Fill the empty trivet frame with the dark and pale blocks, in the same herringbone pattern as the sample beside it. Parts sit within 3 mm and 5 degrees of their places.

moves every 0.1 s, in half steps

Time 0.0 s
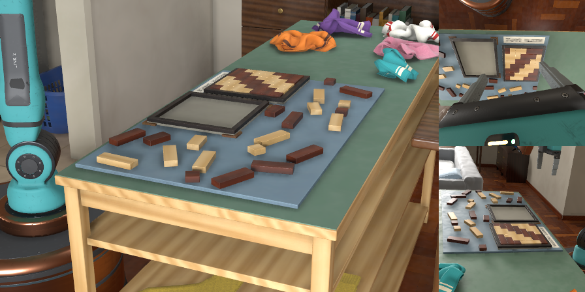C522 R495577729500600500517500599110

R498498500500500500460
R506504501500500500460
R521516503500502500460
R543534505500504500471
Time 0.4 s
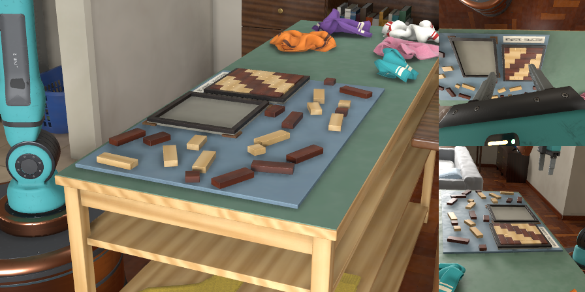C522 R497578729500600500517500598058

R566550509500506500500
R585566511500508500500
R600576514500508500500
R609584513500508500500
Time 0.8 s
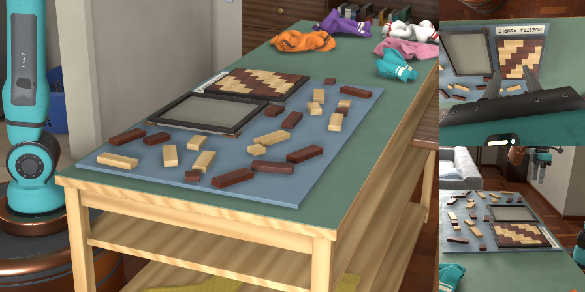C522 R510588731499600500521500598045

R614588515500508498500
R614588514500508498500
R614588515500508498500
R615588515502508500500
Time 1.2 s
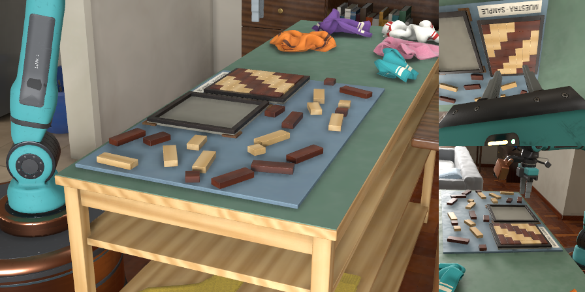C522 R529603733500600500525501597045

R615588514502508500500
R616588515501508498500
R614588514499508498500
R615588515499508498500
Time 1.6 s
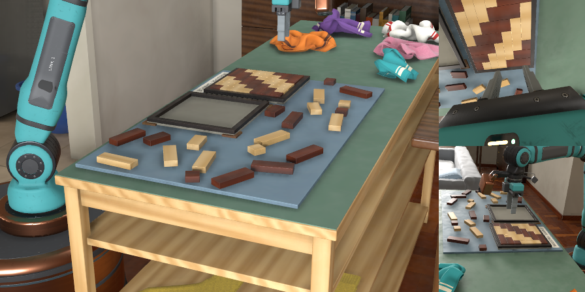C522 R547617736500600500530500596045

R615590513500508500500
R616590514500508500500
R616588513499508498500
R608582514499508498500
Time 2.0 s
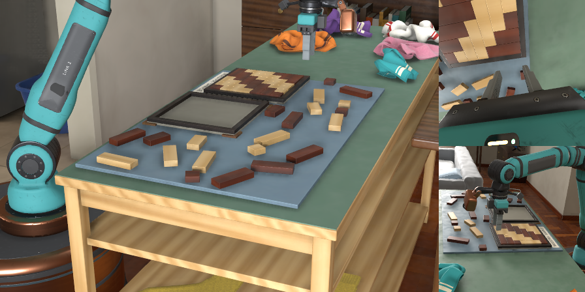C522 R566631738499600500534501594045

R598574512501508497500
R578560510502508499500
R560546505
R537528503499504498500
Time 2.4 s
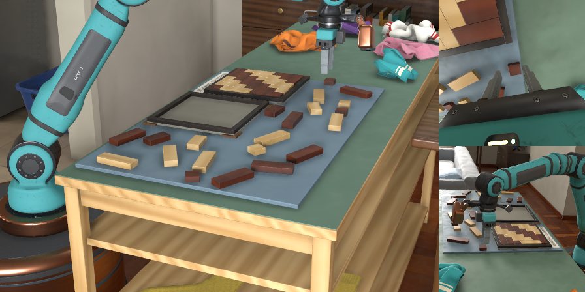C522 R579641740499600500537500593045

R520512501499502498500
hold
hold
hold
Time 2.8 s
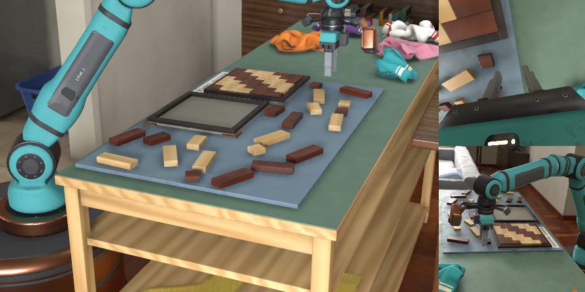C522 R580643740500600500538500592045

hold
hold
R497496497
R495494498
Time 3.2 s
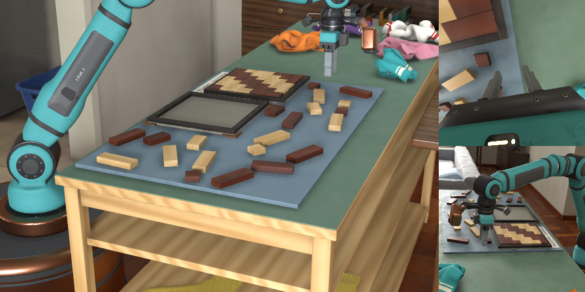C522 R580643740500600500538500592045

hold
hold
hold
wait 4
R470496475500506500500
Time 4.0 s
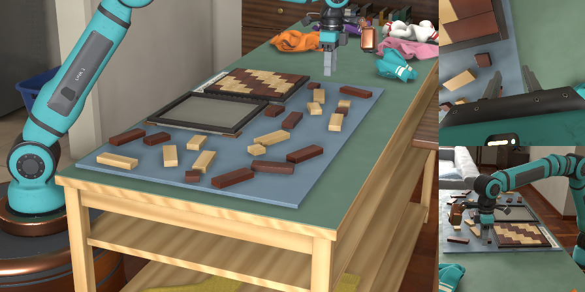C522 R580642740500600500538500592045

R443498452500512500500
R423496435500516500500
R422496436500516500500
R446498457500512500500
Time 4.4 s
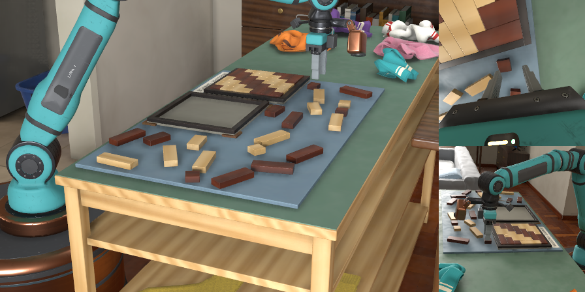C522 R569642731500600500545500589045

hold
R488500490
hold
hold
R497496499
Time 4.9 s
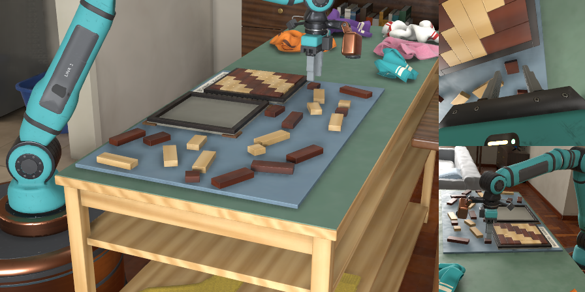C522 R567643729500600500547500588045

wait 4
R497510499
R497522499
R497528499
R497526499
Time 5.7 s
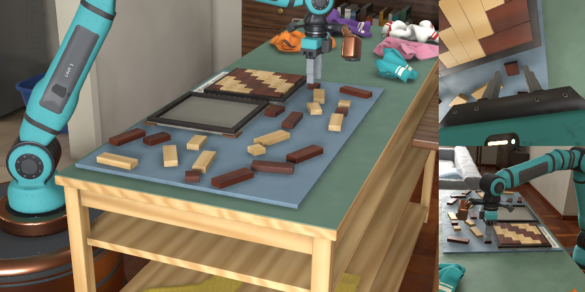C522 R567645729500600500547500588045

R497516499
hold
hold
hold
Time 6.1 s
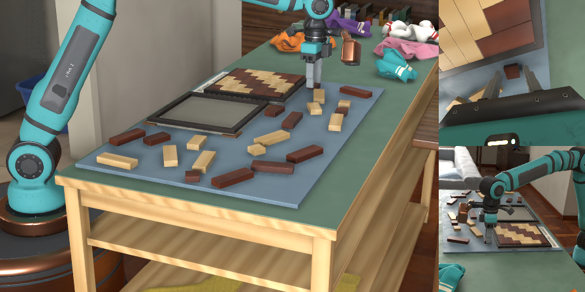C522 R567648729500600500547500588045

hold
R499496498500500500460
R499496498500500500460
R499496498500500500469
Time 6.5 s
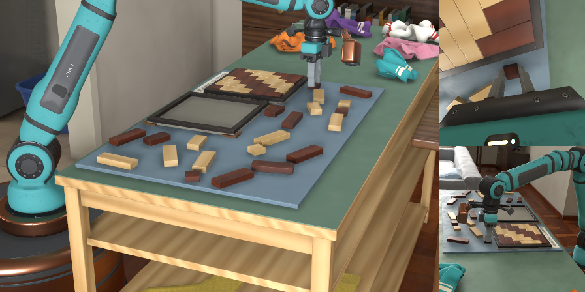C522 R567648729500600500547501588029

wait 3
R497484499
R495470498502502499500
R483452489502510499500
R465446478500518500500
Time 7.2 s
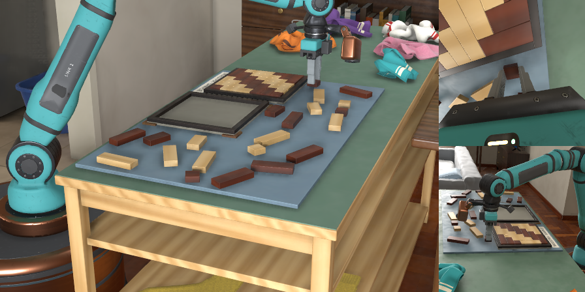C522 R567645729500600500548500588029

R439450460500530500500
R417462446500540500500
R395474432500546500500
R382486422500548500500
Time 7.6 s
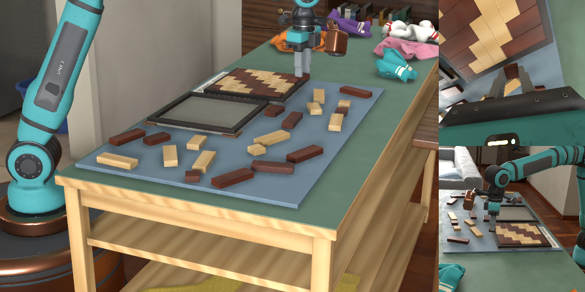C522 R556638722500600500564500577029

R373494419498548501500
R371496416499548501500
R371498416499548501500
R370496416499548502500
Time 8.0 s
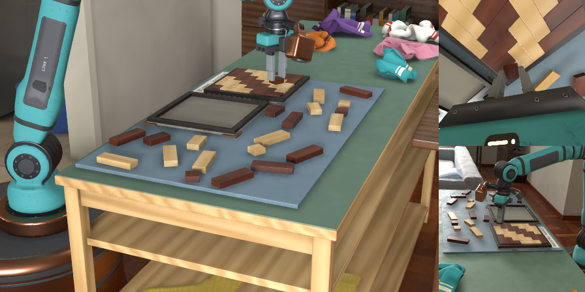C522 R536638709500600500582500557029

R369498418499548502500
R370498417499548502500
R372498417500548500500
R372498418500550500500
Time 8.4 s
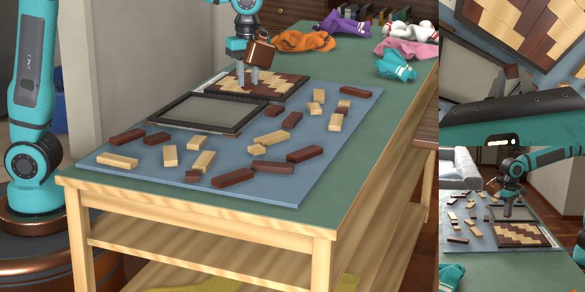C522 R516638696500600501594500534029

R370496417498550499500
R370496417498550501500
R370496417498548502500
R370498417498548502500
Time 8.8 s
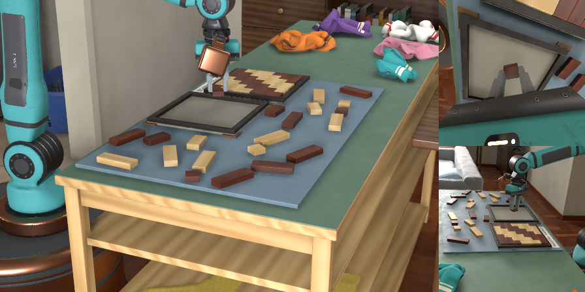C522 R496637683501600500600499507029

R371500419498548502500
R373502419498548502500
R383506425498548502500
R397510433500548502500
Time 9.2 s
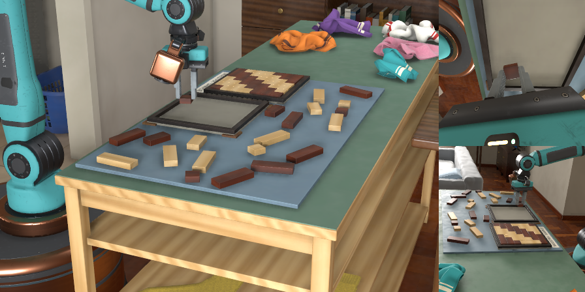C522 R476638670500600500598500481029

R421512448498542502500
R442514462498532501500
R465510478498520501500
hold
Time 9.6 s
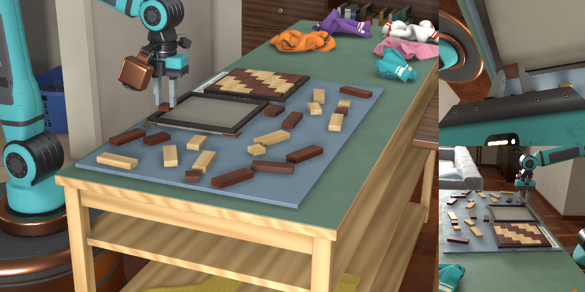C522 R466640663500600500592500462029

R492500497
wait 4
R499498503
hold
hold
R499498503
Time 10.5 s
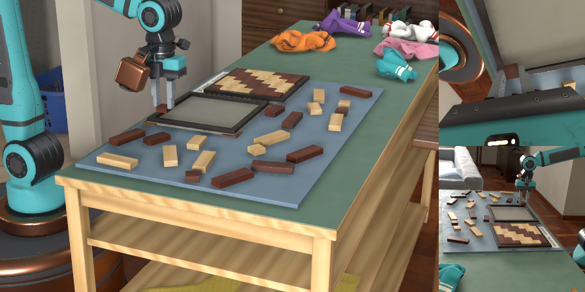C522 R465641663500600500592500460029

hold
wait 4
R498506501
R496514502
R496522502
